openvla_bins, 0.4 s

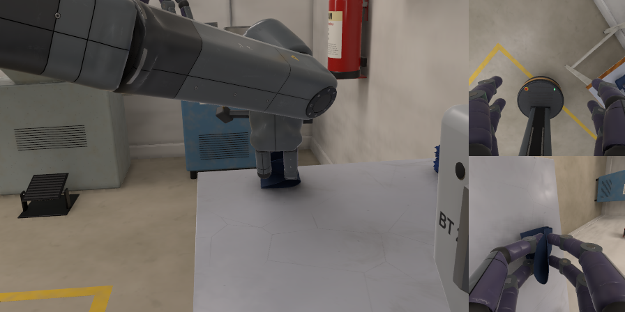R 80 11 860, 11 55 83, 7 -84 54, 0, tips 22 -10 175, 22 9 174, -22 9 174, -22 -10 175. L -173 -276 1075, 4 95 32, 75 18 -64, 151, tips 22 88 176, 22 -88 176, -22 -88 176, -22 88 176. Camera 330, -4 -95 -32

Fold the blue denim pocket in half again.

128 134 129 131 131 129 0 128 128 128 128 128 128 128 128 128 128 128 128 128 128 128 128 128 128 255 128 128 128 128 128 128 128 128 128 128 128 128
